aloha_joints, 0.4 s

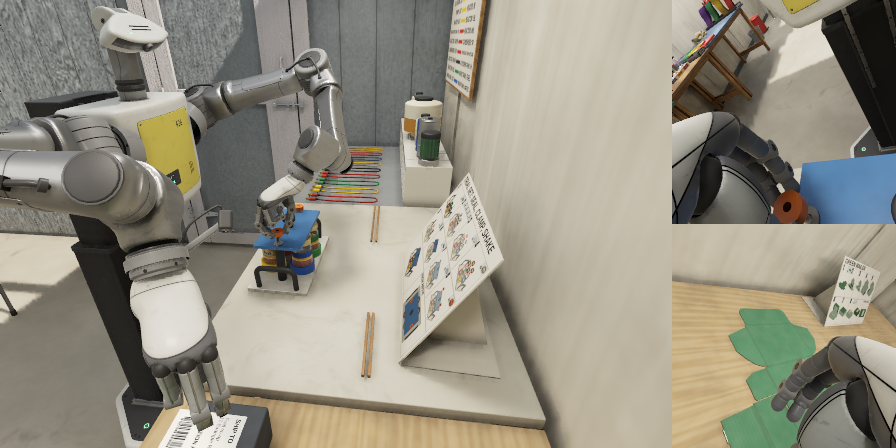R joints 116 112 -121 106 -112 70 -105, 487 -601 219, 0 0 -100, 57 -82 0, 40, tips 14 23 134, 26 79 135, 7 78 135, -11 44 71. L joints 105 29 -109 94 -26 54 80, 421 -99 160, 0 -1 -100, 86 50 -1, 21, tips 15 -31 133, 26 -69 135, 6 -68 135, -11 -47 60. Torso joints 702. Base. Camera 686 -865 583, -13 88 -46, 99 14 -2
[1.836, 0.500, -1.895, 1.641, -0.456, 0.948, 1.395, 0.20, 0.015, -0.031, 0.133, 0.026, -0.069, 0.135, 0.006, -0.068, 0.135, -0.011, -0.047, 0.060, 2.032, 1.950, -2.112, 1.855, -1.958, 1.214, -1.836, 0.38, 0.014, 0.023, 0.134, 0.026, 0.079, 0.135, 0.007, 0.078, 0.135, -0.011, 0.044, 0.071, 0.702, 0.000, 0.000, 0.000]

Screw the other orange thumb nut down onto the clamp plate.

[1.827, 0.498, -1.900, 1.642, -0.462, 0.940, 1.391, 0.06, 0.014, -0.046, 0.128, 0.025, -0.059, 0.132, 0.006, -0.062, 0.132, -0.011, -0.047, 0.060, 2.032, 1.950, -2.112, 1.855, -1.958, 1.213, -1.836, 0.39, 0.014, 0.023, 0.134, 0.026, 0.079, 0.135, 0.007, 0.078, 0.135, -0.011, 0.044, 0.071, 0.702, 0.000, 0.000, 0.000]
